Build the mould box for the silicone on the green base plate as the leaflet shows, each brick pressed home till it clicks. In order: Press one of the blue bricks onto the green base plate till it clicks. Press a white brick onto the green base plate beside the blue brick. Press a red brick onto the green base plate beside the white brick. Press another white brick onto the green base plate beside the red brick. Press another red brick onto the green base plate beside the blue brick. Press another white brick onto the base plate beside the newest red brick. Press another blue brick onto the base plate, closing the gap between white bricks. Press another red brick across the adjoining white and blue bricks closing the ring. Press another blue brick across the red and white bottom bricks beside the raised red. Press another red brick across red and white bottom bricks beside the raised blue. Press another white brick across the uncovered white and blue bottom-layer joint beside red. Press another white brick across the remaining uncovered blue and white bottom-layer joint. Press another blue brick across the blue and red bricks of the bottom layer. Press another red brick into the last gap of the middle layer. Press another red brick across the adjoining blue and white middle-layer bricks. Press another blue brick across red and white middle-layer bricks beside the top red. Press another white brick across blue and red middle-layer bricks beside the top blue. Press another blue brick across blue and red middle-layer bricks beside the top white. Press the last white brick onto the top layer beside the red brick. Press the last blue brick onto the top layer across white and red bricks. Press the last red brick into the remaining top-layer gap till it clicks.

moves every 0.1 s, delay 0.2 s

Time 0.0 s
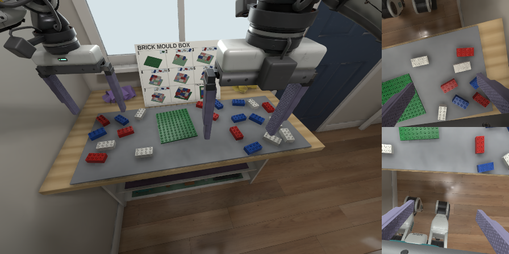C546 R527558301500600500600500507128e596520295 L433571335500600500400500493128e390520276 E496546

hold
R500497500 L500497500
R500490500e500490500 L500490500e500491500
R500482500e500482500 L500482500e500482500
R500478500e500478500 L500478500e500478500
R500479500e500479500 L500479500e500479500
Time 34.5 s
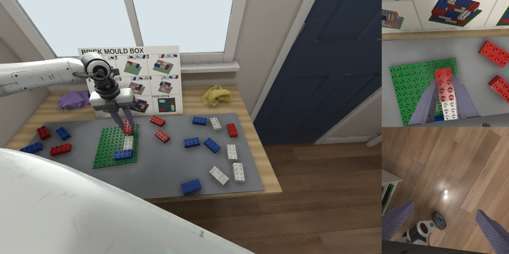C550 R636604228500600500538500408128e617533156 L436620346500600500599500517030e382538296 E522551

L499510498
L499509497
L499507498
L500505499
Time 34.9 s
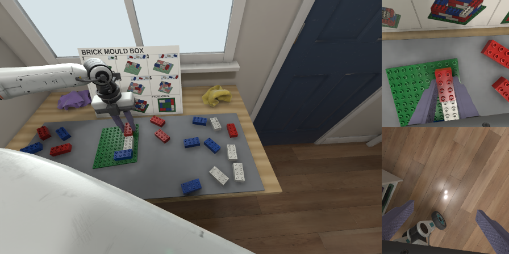C550 R636604228500600500538500408128e617533155 L435624346500600500599500517030e382539296 E522551

L503503500
L506503500
L503503500
L498504499
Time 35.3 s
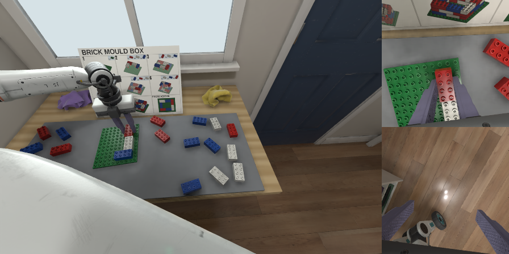C550 R636604229500600500538500408128e617533156 L435626346500600500599500517030e382539296 E522551

L498510499
L499516499
L500516499
hold
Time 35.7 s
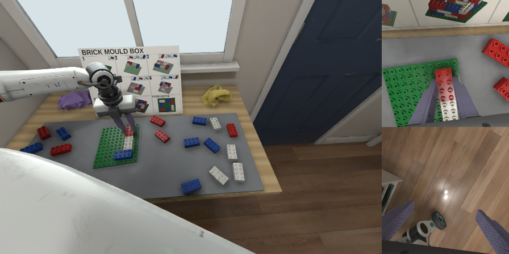C550 R635604229500600500538500408128e617533156 L436626346501600500599499517030e382540296 E522551

hold
L499508499
L500503499499500500515
L500501499
hold
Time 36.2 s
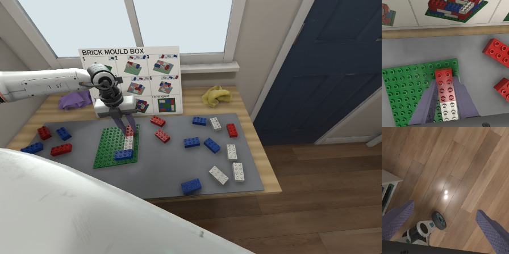C550 R636605229500600500538500408128e617533156 L436627346500600500599500517030e382540297 E522551

hold
hold
hold
L500498500
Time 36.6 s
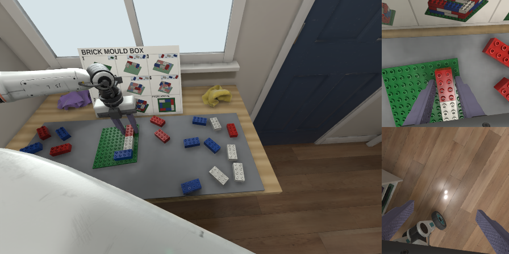C550 R636604228500600500538500408128e617533156 L436627345500600500599500517045e382540296 E522551

L500489500
L501478500
L508468501
L517464502
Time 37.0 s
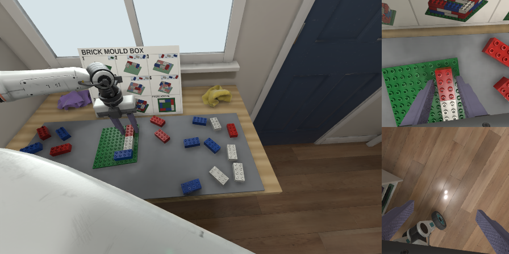C550 R636604228500600500538500408128e617533155 L436625345500600500599500517045e382540296 E522551

L534471505
L549482508500499501500
L556492508e537500536
L558497507500499500500
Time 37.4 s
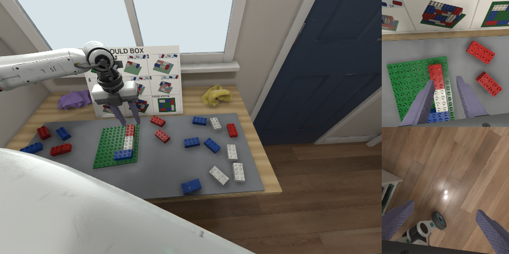C550 R636604228500600500538500408128e617533156 L444611346501600500599499517045e385538300 E522551

L557500507
L557501507500499499500
L557500508
L556500508
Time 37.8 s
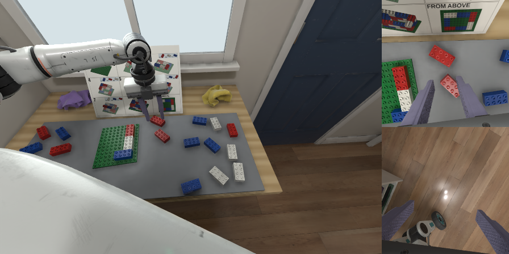C550 R636604228500600500538500408128e617533156 L469609349500600500598501518045e403539314 E522551

L556501508501499500500
L556501507
L556501507
L556500508501499499500
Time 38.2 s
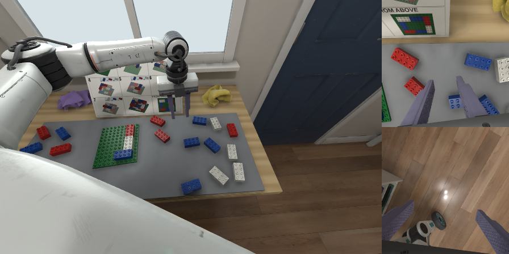C550 R636604228500600500538500408128e617533156 L494609352499600499598501520045e425540323 E522551

L552500507
L545502506
L534503505
L524504504
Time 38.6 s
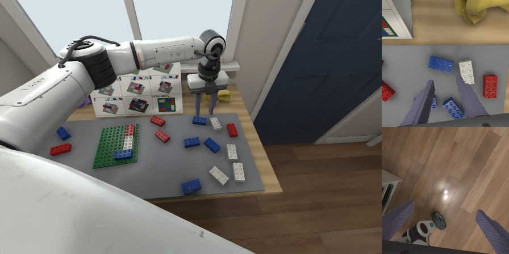C550 R636604228500600500538500408128e617533155 L518609355500600499598501521045e450541325 E522551

L512503503
hold
hold
hold
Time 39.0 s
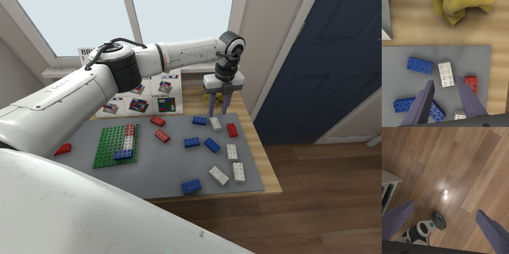C550 R636604228500600500538500408128e617533156 L529611356500600500598500521045e462541323 E522551

L501511500500497500500
L501522499500495500500
L501528498
L501529499500499500500
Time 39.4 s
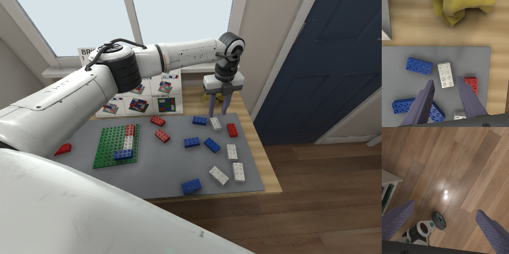C550 R636604228500600500538500408128e617533156 L529612357500600500597500523045e462542323 E522551

L500525499
L500519500
L501511501
L501506500500500500460
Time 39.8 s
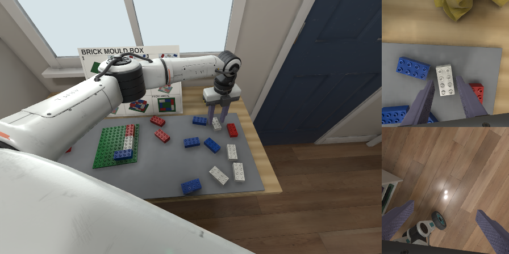C550 R636604228500600500538500408128e617533155 L529624356500600499597500525045e464548322 E522551

L501503500500500500460
L500501500500500500460
hold
hold
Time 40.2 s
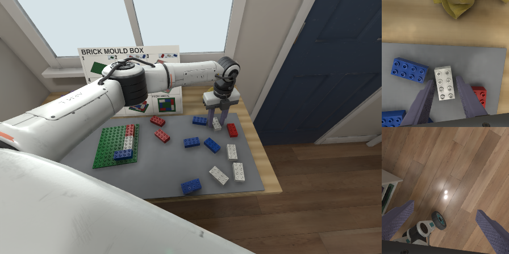C550 R636604228500600500538500408128e617533155 L530628356500600499597500525045e465549321 E522551

L500500500500500500469
L500498500
L501488500
L499476500500501499500
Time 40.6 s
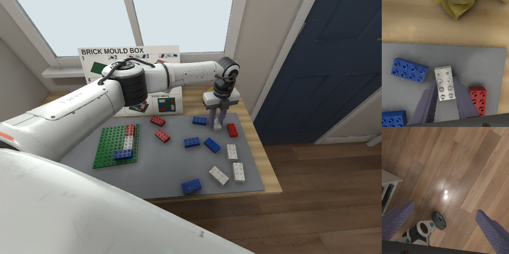C550 R636604228500600500538500408128e617533155 L530628356500600500597500525030e465549321 E522551

L486471499500507500500
L468472497500513500500
L451482497500519500500
L440493496499523500500
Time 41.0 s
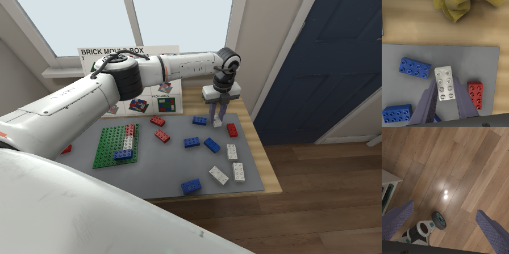C550 R636604228500600500538500408128e617533156 L527619356500600500598500521030e460545323 E522551

L437500495498527501500
L437502495499529501500e442495493
L436501494499531501500
L436500492499532501500
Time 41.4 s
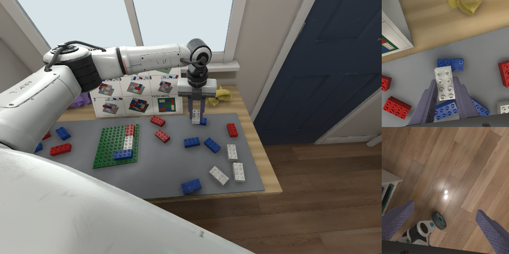C550 R636604228500600500538500408128e617533155 L504614354501600501599499487030e435543325 E522551

L436500492499532500500
L436500494499532500500
L437500494499531501500
L437501494499531501500
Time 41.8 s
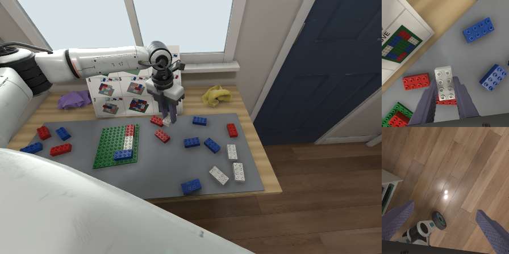C550 R636604228500600500538500408128e617533155 L476615352501600501582500443030e409541317 E522551

L437501494500530501500
L438502494500527500500
L442503495500523500500
L449505496499519501500
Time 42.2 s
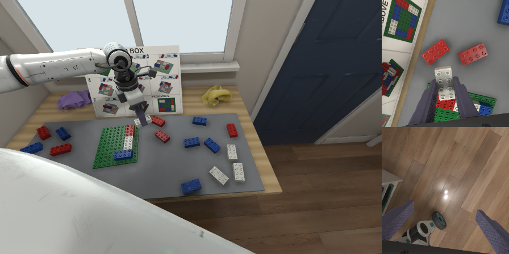C550 R636604228500600500538500408128e617533155 L448615349500600500548500412030e389539303 E522551

L462509496500514501500
L474510496500509501500
L487507498
hold
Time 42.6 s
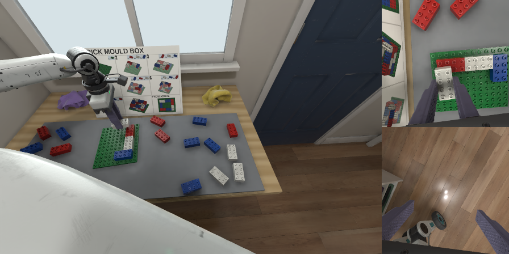C550 R636604228500600500538500408128e617533155 L426617348500600500521500402030e378537291 E522551

hold
L500499500500501500500
hold
hold
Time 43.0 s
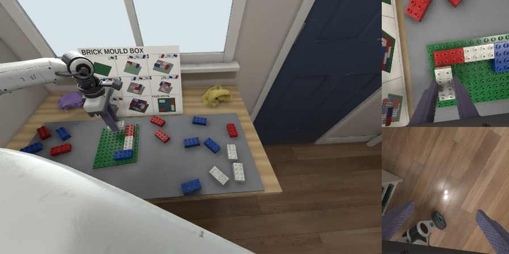C550 R636604228500600500538500408128e617533155 L423619347500600500517500402030e377537289 E522551

L500502500500499500500
L499505500
L499509500
L501510500
